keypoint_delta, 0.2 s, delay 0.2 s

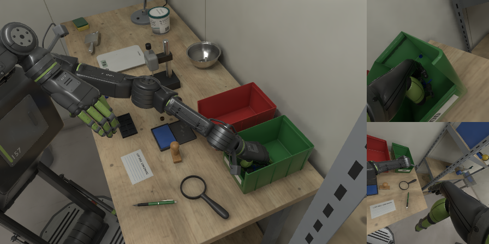R -239 499 475, 0 100 0, 93 0 -37, 96, tips 15 -12 123, 21 106 124, 4 106 125, -13 107 122, -28 104 102. L 197 850 544, 10 99 1, -99 11 -12, 6, tips 17 -32 106, 18 -63 108, 6 -43 75, -10 -40 66, -21 -39 60. Camera 1754, -4 74 67, 100 5 0

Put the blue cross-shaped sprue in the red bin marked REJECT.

R499500500 L500505500504500500495501499t500498500i500502500m500500500r499500499l500500500
